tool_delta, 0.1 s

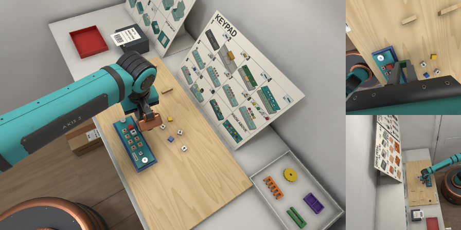R -65 632 344, 0 100 1, 91 0 41, 17. Camera 721, 6 87 48, 100 -7 0

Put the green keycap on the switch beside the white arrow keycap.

R448466506500499488483
